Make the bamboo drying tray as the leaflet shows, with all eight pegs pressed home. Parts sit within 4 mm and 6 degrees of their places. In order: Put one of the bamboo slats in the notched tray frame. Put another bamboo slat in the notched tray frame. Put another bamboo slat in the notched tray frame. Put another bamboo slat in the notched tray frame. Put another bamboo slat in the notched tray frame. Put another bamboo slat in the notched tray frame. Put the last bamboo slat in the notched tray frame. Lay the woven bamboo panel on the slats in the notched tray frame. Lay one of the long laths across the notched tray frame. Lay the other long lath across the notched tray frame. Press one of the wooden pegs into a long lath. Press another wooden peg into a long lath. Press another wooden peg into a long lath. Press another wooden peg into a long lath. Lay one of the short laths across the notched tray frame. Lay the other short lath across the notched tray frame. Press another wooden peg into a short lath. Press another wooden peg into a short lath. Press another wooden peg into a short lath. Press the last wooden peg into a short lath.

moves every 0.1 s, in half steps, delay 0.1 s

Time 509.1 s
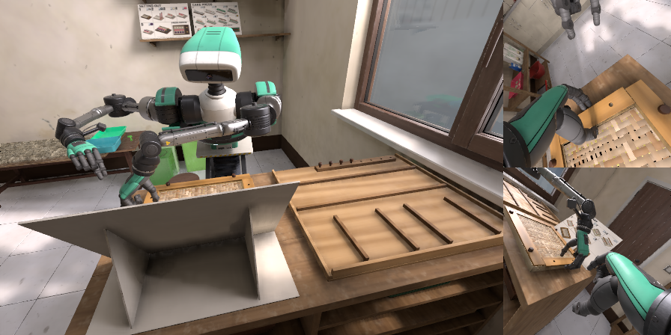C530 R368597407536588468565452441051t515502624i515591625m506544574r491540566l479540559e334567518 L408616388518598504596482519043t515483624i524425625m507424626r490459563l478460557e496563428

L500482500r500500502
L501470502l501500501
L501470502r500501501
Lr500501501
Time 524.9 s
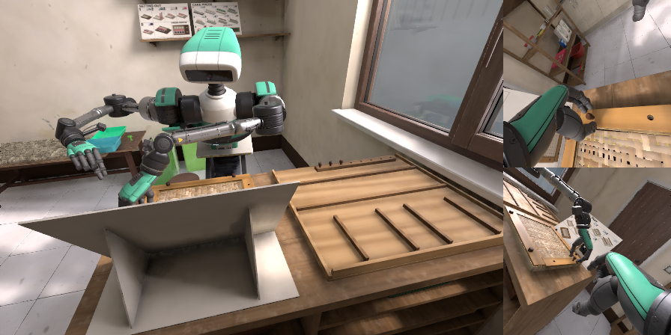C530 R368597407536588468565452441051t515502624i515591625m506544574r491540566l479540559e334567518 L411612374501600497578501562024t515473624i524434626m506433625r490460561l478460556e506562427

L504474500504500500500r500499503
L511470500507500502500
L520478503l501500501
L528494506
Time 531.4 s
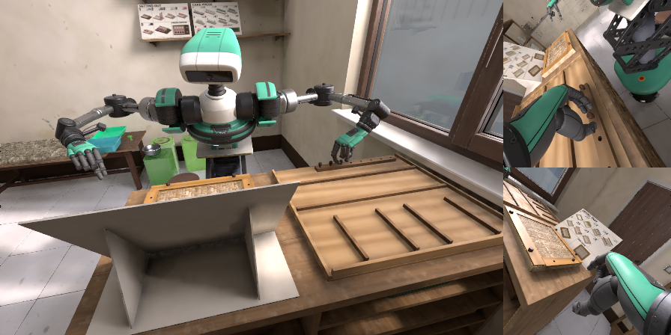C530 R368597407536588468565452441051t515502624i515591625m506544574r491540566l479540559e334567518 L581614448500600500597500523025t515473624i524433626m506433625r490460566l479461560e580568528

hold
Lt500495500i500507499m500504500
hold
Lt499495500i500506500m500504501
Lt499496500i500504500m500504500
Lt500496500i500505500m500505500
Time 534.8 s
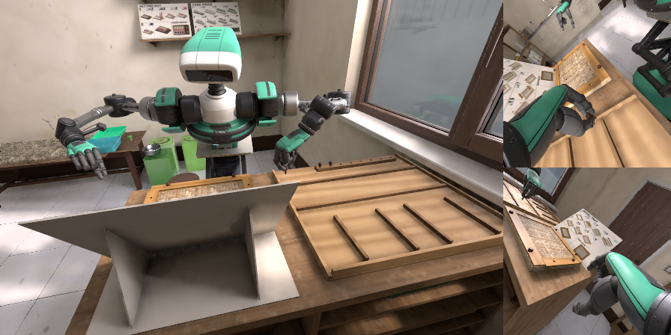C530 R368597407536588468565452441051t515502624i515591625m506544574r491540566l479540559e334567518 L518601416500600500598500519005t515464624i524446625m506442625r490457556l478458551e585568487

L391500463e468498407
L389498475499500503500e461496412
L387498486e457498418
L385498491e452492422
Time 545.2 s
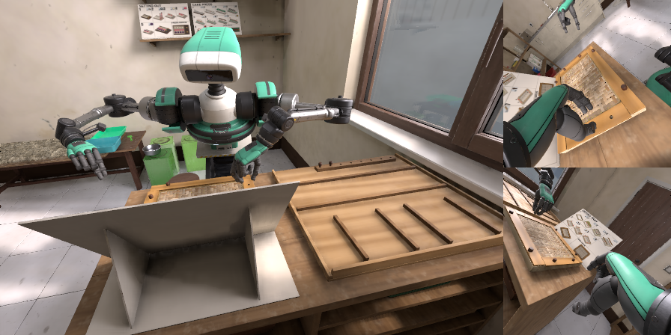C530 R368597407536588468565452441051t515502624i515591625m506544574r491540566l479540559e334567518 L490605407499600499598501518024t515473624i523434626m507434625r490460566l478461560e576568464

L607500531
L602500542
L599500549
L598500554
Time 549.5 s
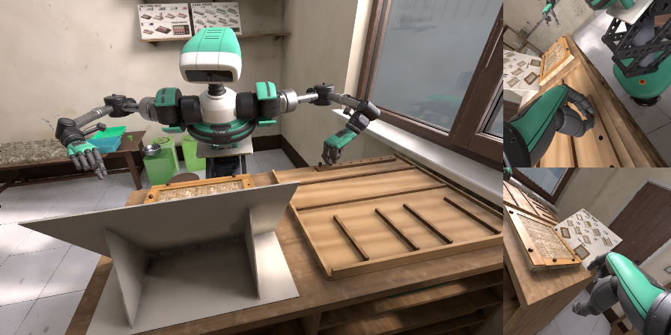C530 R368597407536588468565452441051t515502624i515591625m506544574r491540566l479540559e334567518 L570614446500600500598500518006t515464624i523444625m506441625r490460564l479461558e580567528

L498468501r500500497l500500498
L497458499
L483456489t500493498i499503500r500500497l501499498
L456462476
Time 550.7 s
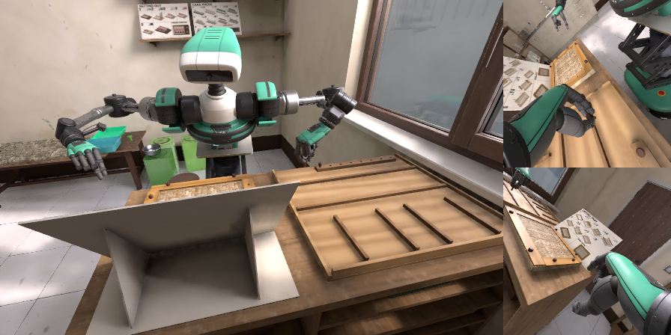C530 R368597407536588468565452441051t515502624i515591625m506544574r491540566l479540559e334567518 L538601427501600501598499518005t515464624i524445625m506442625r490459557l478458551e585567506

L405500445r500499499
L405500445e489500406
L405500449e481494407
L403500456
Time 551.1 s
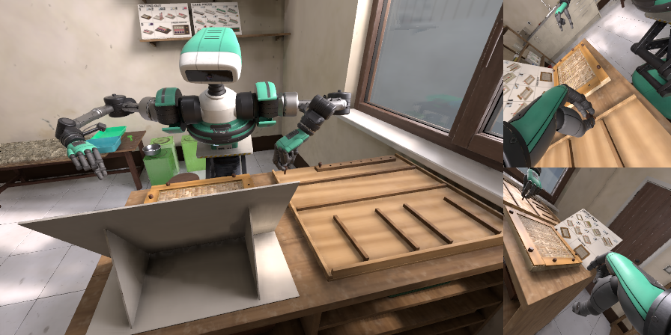C530 R368597407536588468565452441051t515502624i515591625m506544574r491540566l479540559e334567518 L518601416500600501598500518005t515464624i524445625m506442625r490458556l478458551e585568486

L404502480500498504500
L406502507498498507500
L420508525497500508500
L440518528496500506500
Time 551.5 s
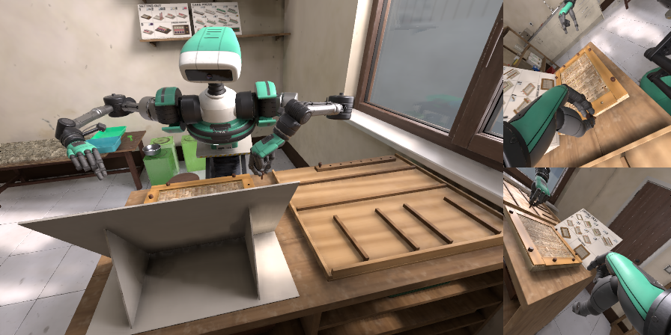C530 R368597407536588468565452441051t515502624i515591625m506544574r491540566l479540559e334567518 L497602411498600501598501518005t515464624i524445625m506442625r490457556l478458551e580568471

L465526520
L485528510
L497522503
Lt499490497
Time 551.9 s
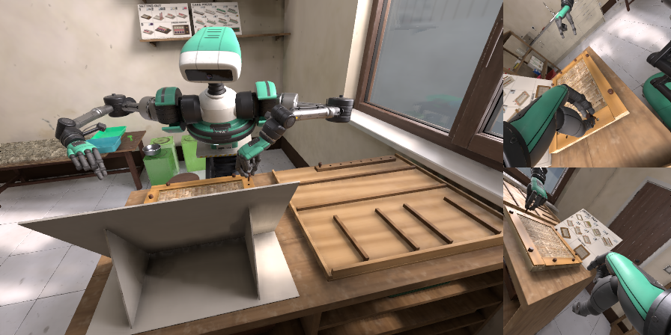C530 R368597407536588468565452441051t515502624i515591625m506544574r491540566l479540559e334567518 L488606415496600499598504518005t516464624i524445625m506442625r490457556l478458551e579570469

L500502500
hold
hold
hold
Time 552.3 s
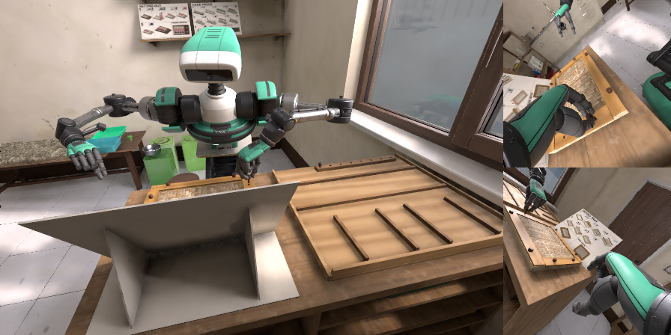C530 R368597407536588468565452441051t515502624i515591625m506544574r491540566l479540559e334567518 L488608415496600499598504518005t515464624i524446625m506442625r490457556l478458551e579570470

L497500499500500496500e496490491
L495500498498500490500
L495500498497500488500
L496500500498500490500
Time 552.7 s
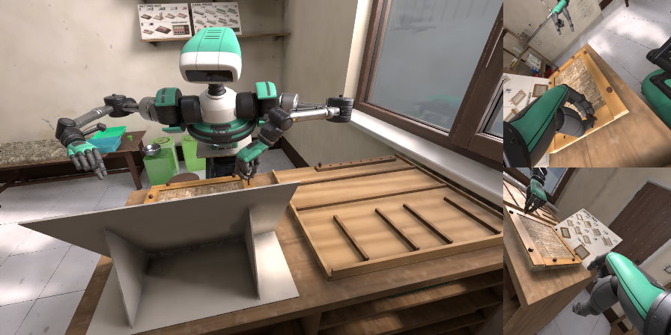C530 R368597407536588468565452441051t515502624i515591625m506544574r491540566l479540559e334567518 L488608415500600499598500518005t515464624i524446625m506442625r490457556l478458551e579569468

hold
L499502503
hold
hold
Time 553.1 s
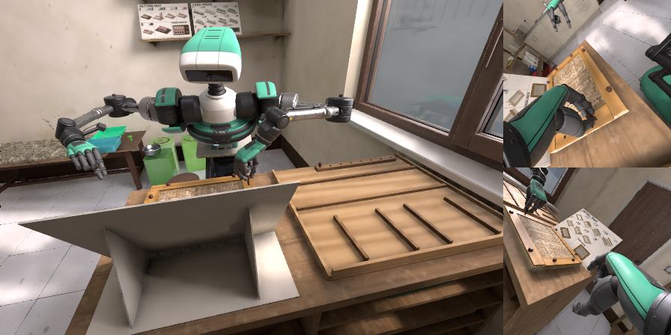C530 R368597407536588468565452441051t515502624i515591625m506544574r491540566l479540559e334567518 L488608415504600498598497518005t515464624i524446625m506442625r490457556l478458551e578568466

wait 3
L502500499
hold
L502502499
L500506500
L500508500
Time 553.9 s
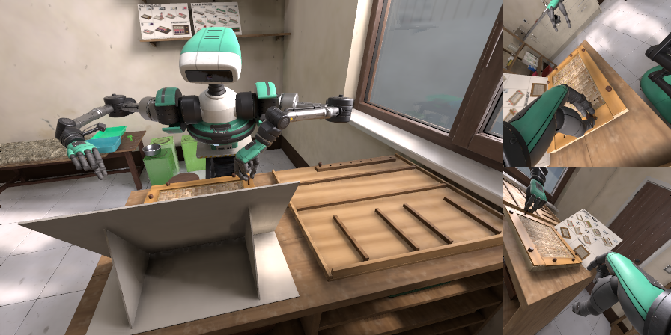C530 R368597407536588468565452441051t515502624i515591625m506544574r491540566l479540559e334567518 L488609415503600498598497518005t515464624i524446625m506442625r490457556l478458551e578569466

L500506500
hold
hold
hold
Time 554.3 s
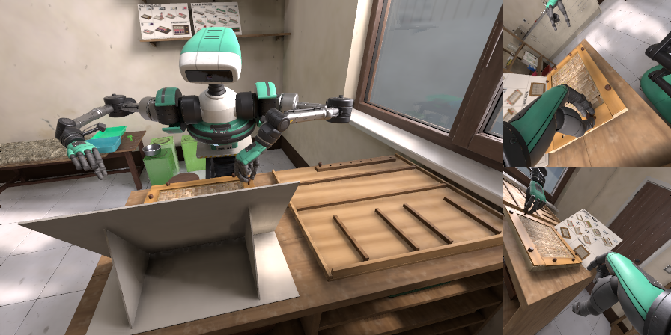C530 R368597407536588468565452441051t515502624i515591625m506544574r491540566l479540559e334567518 L488610415503600498598497518005t515464624i524446625m506442625r490457556l478458551e578569466

L500504500
L500508500
L501510502
L501510502
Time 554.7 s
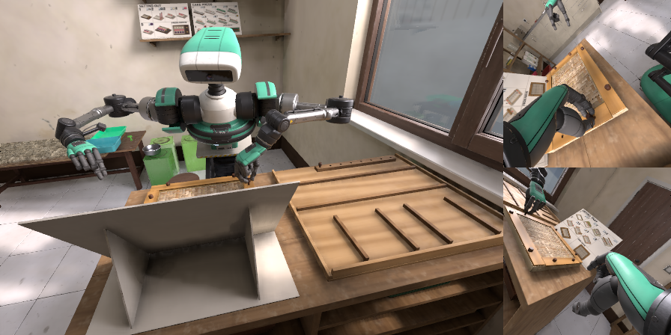C530 R368597407536588468565452441051t515502624i515591625m506544574r491540566l479540559e334567518 L488611415503600498598497518005t515464624i523446625m506442625r490457556l478458551e578569466

hold
L502506499
hold
hold
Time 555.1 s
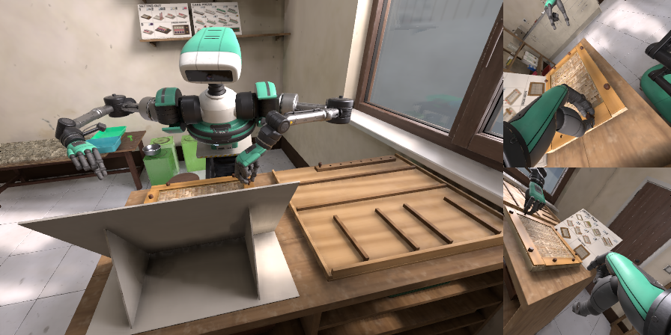C530 R368597407536588468565452441051t515502624i515591625m506544574r491540566l479540559e334567518 L488612415503600498598497518005t515464624i523446625m506442625r490457556l478458551e578570467

Lt500492498i499502499m500505498
Lt500497499i500501499m500502499
Lt500501500i500499500m500499500
Lt500501500i500499500m500499500
Lt500502500i500498500m500498500
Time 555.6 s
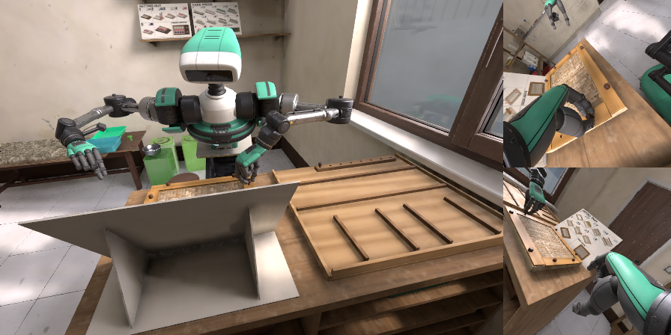C530 R368597407536588468565452441051t515502624i515591625m506544574r491540566l479540559e334567518 L488612415503600498598497518007t515465624i524445624m506442625r490457556l478458551e578570467

Lt500502500i500497500m500497500
Lt500506500i500492501m500494500r500501501l500501501
Lt500506500i500491501m500494500r500503503
Lr500502506l500501504
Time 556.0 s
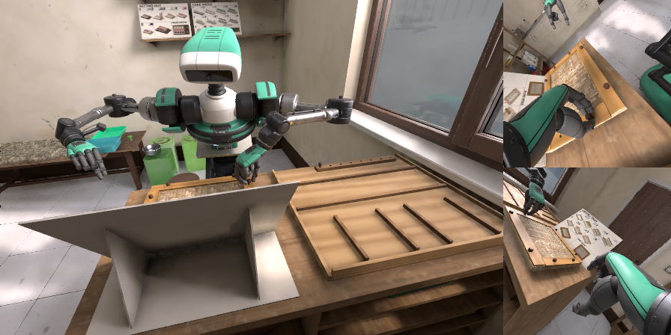C530 R368597407536588468565452441051t515502624i515591625m506544574r491540566l479540559e334567518 L488612415503600498598497518014t515468624i524441625m506438625r490458556l478459551e578570467

Ll500501503
Lr500500503l501501506
L500494500i500499500m501500500r500500502
L500488500r500500502l501501504
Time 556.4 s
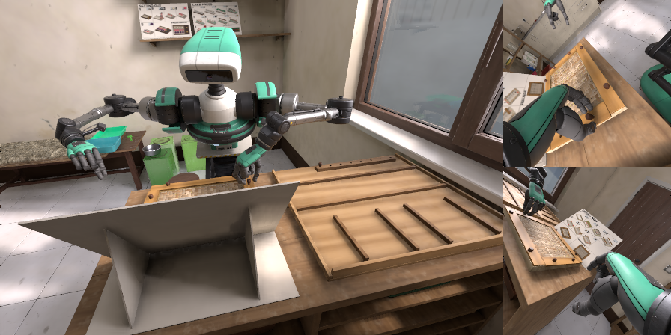C530 R368597407536588468565452441051t515502624i515591625m506544574r491540566l479540559e334567518 L488612415503600498598497518023t515472624i524435625m506434625r490460562l478460555e578570467

L504476499501500504500r500500502l500500502
L510468498503500507500r500500502
L523476493r500500502
L531492490
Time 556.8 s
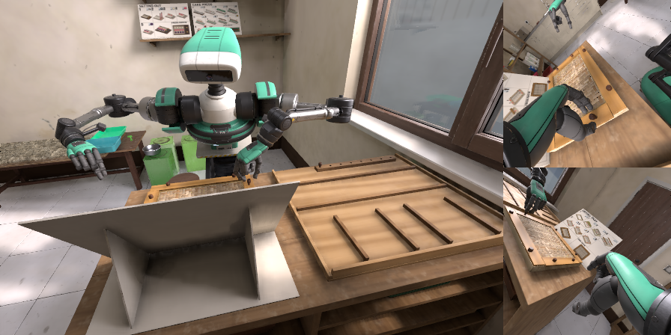C530 R368597407536588468565452441051t515502624i515591625m506544574r491540566l479540559e334567518 L489608415501600499598499518024t515473624i524434625m507434625r490460564l479461559e579569468

L520514492503500501500
L507528497
L502528499
L502522499
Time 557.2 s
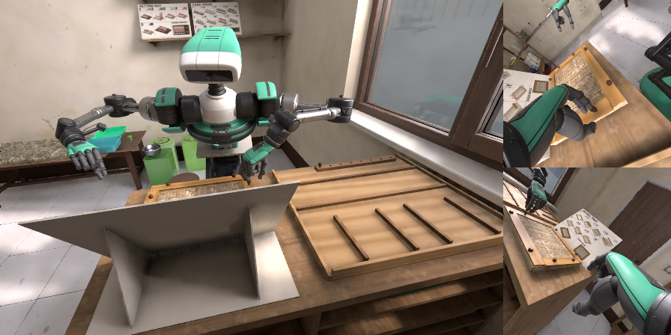C530 R368597407536588468565452441051t515502624i515591625m506544574r491540566l479540559e334567518 L493609413499600500598501518024t515473624i524434625m507434625r490460566l479461559e580570470

L502522499
L504524499
Li500498501
hold
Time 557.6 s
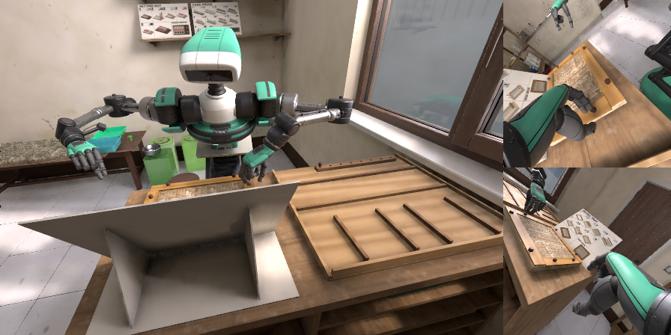C530 R368597407536588468565452441051t515502624i515591625m506544574r491540566l479540559e334567518 L493612413499600500598501518024t515473624i524435625m507434625r490460566l479461559e580571470

hold
L502502499
L504492499
L505474496i500498501
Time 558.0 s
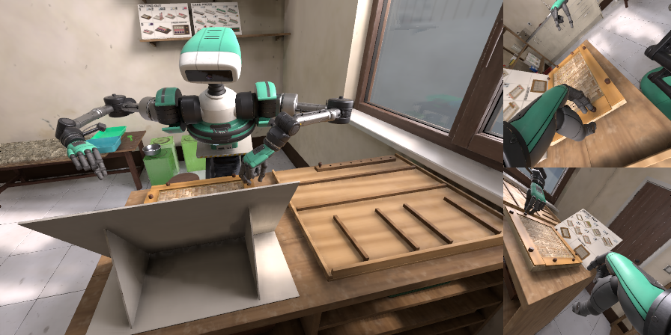C530 R368597407536588468565452441051t515502624i515591625m506544574r491540566l479540559e334567518 L493611413499600501598501518024t515473624i524434625m507434625r490460566l479461559e580571470

L513460495e501482502
L542468488i500501500e507484519
L574482486
L593494507
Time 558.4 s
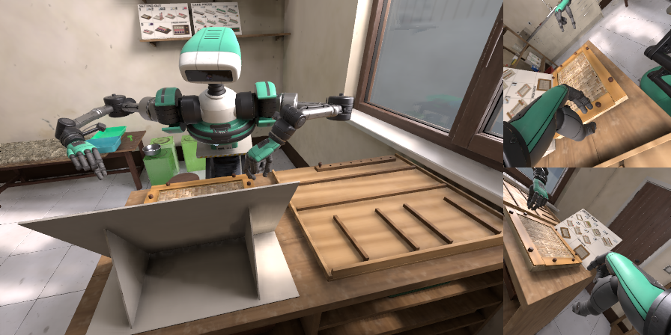C530 R368597407536588468565452441051t515502624i515591625m506544574r491540566l479540559e334567518 L499605411500600500598500518025t515473624i524433626m507434625r490460566l479461559e580569471

L599502534
L598500552
L595500562
L593498562
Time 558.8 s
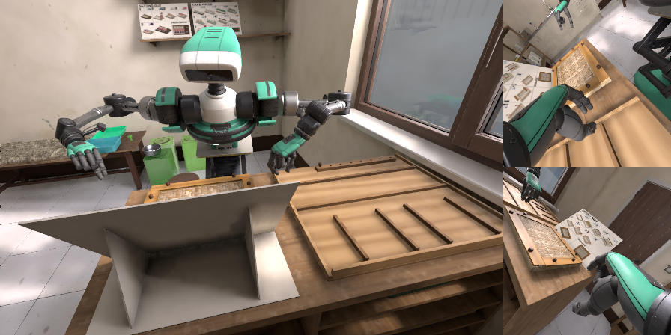C530 R368597407536588468565452441051t515502624i515591625m506544574r491540566l479540559e334567518 L520605419499600500598501518024t515473624i524433626m507434625r490460566l479461559e585568489

L595500562
L594500560e493498593
L594498560e488502584
L591500557e485502577
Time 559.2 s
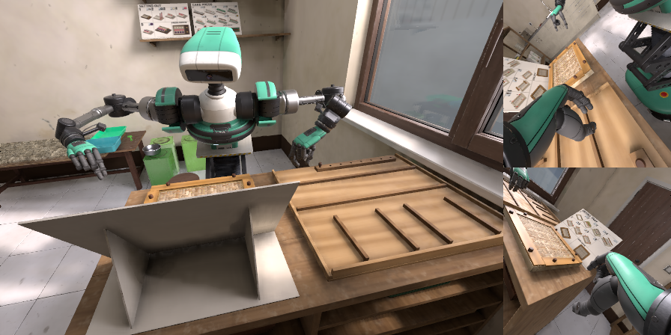C530 R368597407536588468565452441051t515502624i515591625m506544574r491540566l479540559e334567518 L539605432499600500598501518024t515473624i524434626m507434625r490460566l479461559e585567510

L586502555e484500562
L572508547
L555514536
L532520522
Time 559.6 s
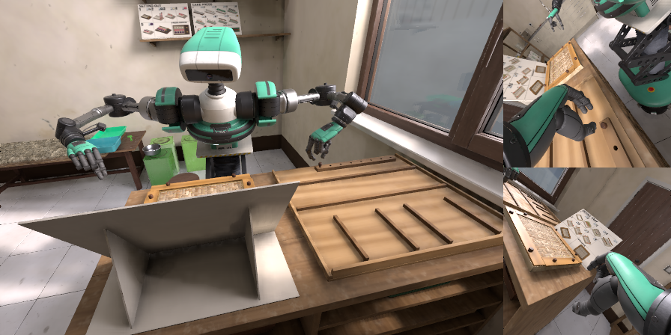C530 R368597407536588468565452441051t515502624i515591625m506544574r491540566l479540559e334567518 L556606442499600500598501518024t515473624i524434626m507434625r490460566l479461559e582567524

L514522509
L503514503
L500504500
hold
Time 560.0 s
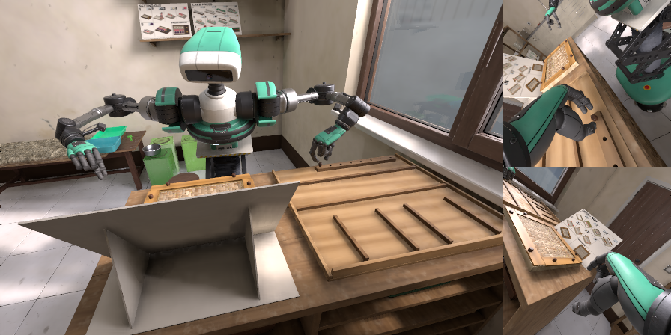C530 R368597407536588468565452441051t515502624i515591625m506544574r491540566l479540559e334567518 L559609444500600500598500518024t515473624i524434626m507434625r490460566l479461559e580567527

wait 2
L500512500
L502522499
L503522501
L500516500
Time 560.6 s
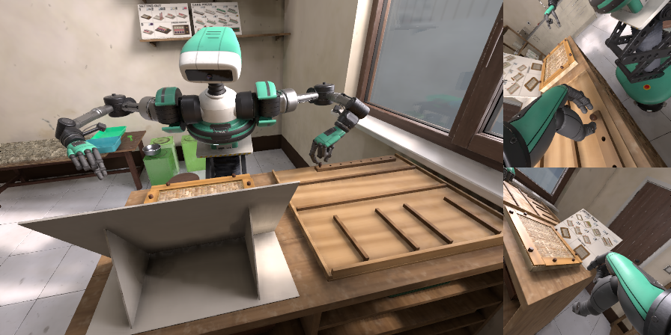C530 R368597407536588468565452441051t515502624i515591625m506544574r491540566l479540559e334567518 L559612444500600500598500518024t515473624i524434626m507434625r490460566l479461559e580567527

L500510500
hold
hold
hold
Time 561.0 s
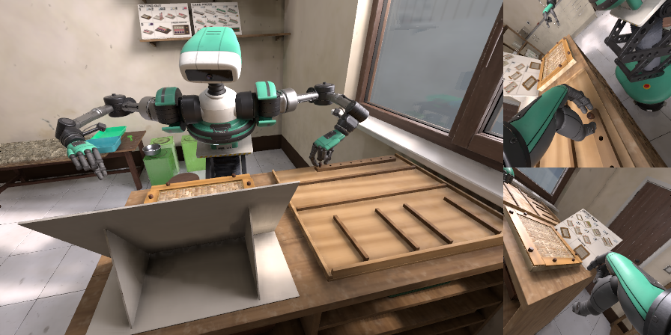C530 R368597407536588468565452441051t515502624i515591625m506544574r491540566l479540559e334567518 L559614444500600500598500518024t515473624i524434626m507434625r490460566l479461559e580567527

Lt500495500i500507499m500505500
hold
Lt500495500i500506500m500505500
Lt500496500i500504500m500505500
Lt500496500i500504500m500505500
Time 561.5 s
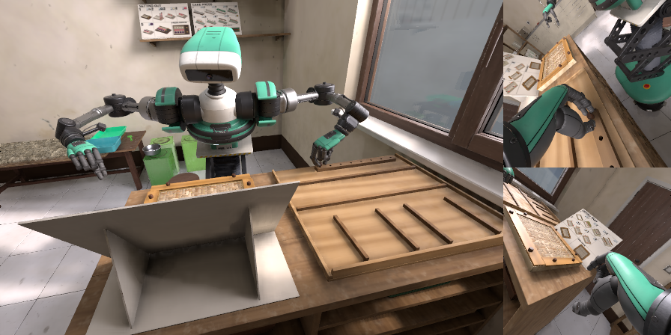C530 R368597407536588468565452441051t515502624i515591625m506544574r491540566l479540559e334567518 L559614444500600500598500518013t515468624i524440625m507439625r490460566l479461559e580567527

Lt500496500i500505500m500505500
Lt500501500i500505500m500501500
Lt500497499i500501499m500502499
Lt501492497i499502498m499503498r500500499l500500499
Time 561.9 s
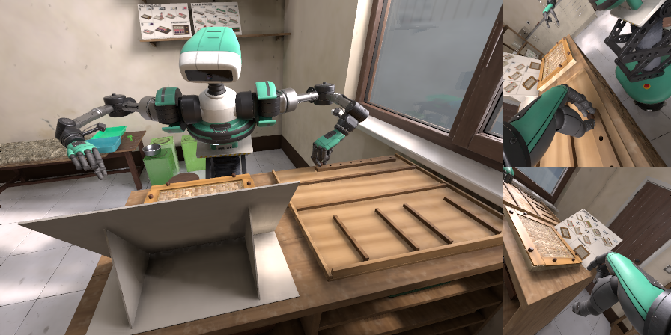C530 R368597407536588468565452441051t515502624i515591625m506544574r491540566l479540559e334567518 L559614444500600500598500518009t515467625i524445626m507442626r490460566l479461559e580567527

Lt502488497m499505498r500500497l501500497
Lt501491497m500504498
Li499503499m500504498r500500497l501500497
L500496500t500493498i499504499r500500497l500500498
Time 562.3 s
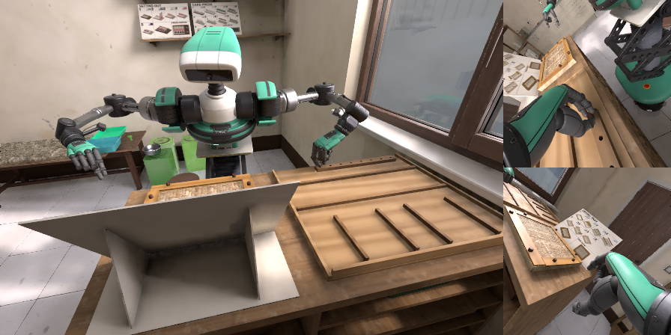C530 R368597407536588468565452441051t515502624i515591625m506544574r491540566l479540559e334567518 L559614444500600500598500518006t516464624i524443625m506443625r491460563l479461557e580567527

L500492500l500500498
L500484500r500500497l500500498
L498476501l500499498
L498466501r500499497l500499498
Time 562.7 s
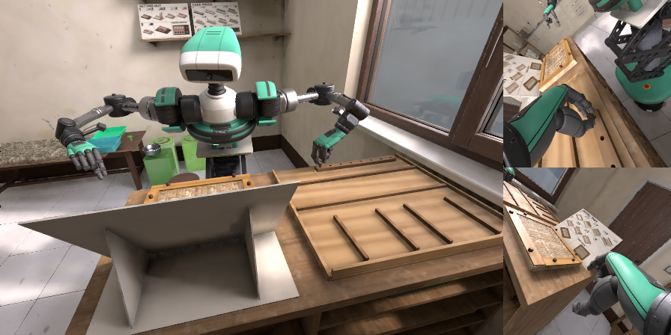C530 R368597407536588468565452441051t515502624i515591625m506544574r491540566l479540559e334567518 L559612444500600500598500518006t515464624i524443625m506443625r491460560l479460554e580567527

L498458501i499504498m500505498l500499498
L484456487t499492497l500499498
L458462463r499499499
L432474443t499491497i499504499l500499499
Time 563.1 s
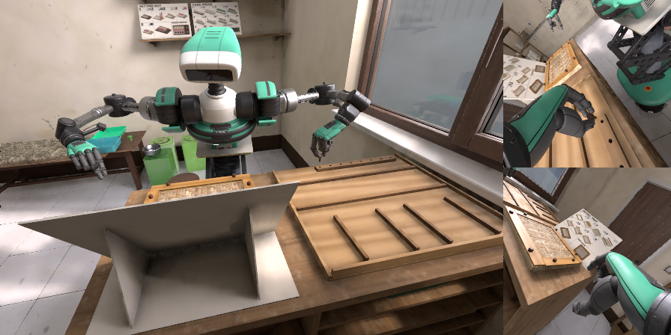C530 R368597407536588468565452441051t515502624i515591625m506544574r491540566l479540559e334567518 L557603442500600500598500518006t515464624i524444625m506443625r491459557l479459552e581566526

L419488431499500503500r499499499
L413496427t500490498i499505499r500498499
L413500425t500490497
L413500425499500503500m499506497
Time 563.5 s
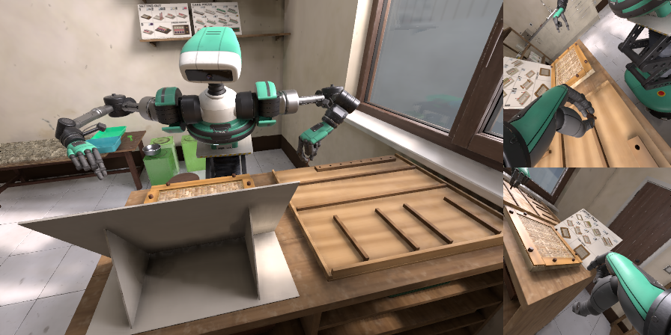C530 R368597407536588468565452441051t515502624i515591625m506544574r491540566l479540559e334567518 L540601428499600500598501518006t515464624i524444625m506443625r490458556l478458551e585567510

L413502425
L413502427
L413500427497500503500
L415500426e477500404
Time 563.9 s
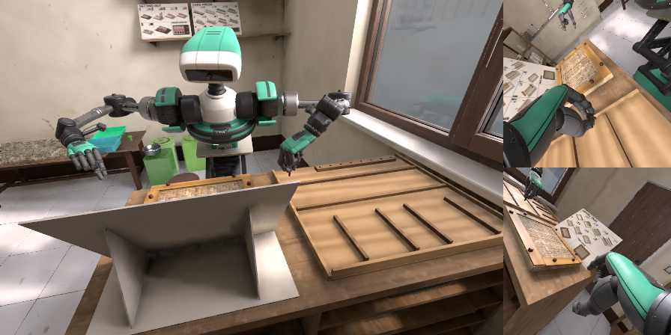C530 R368597407536588468565452441051t515502624i515591625m506544574r491540566l479540559e334567518 L521601412498600501598502518006t515464624i524444625m506443625r490457556l478458551e585568488

L414500424
L417500425498498501500
L417498430497498503500
L427506439
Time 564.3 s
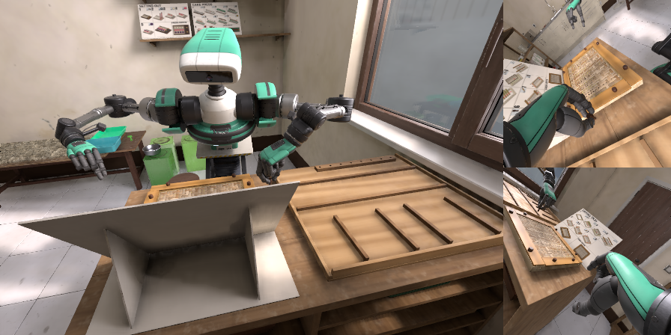C530 R368597407536588468565452441051t515502624i515591625m506544574r491540566l479540559e334568518 L503601396497600500598503518006t515464624i524444625m506443625r490457556l478458551e578569467

L444516451
L466526468
L486530486
L497522497
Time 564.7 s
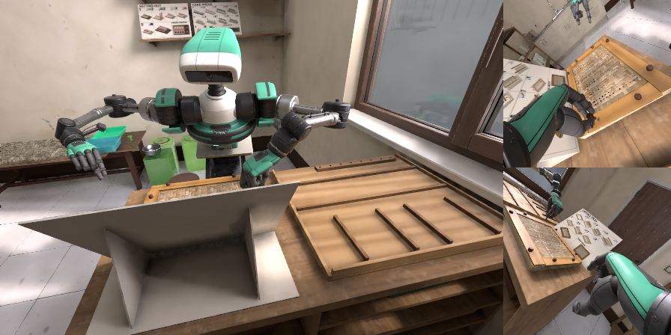C530 R368597407536588468565452441051t515502624i515591625m506544574r491540566l479540559e334568518 L493605388496600500598504518006t515464624i524444625m506443625r490457556l478458551e570570454

L503512501
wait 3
L500498500
hold
hold
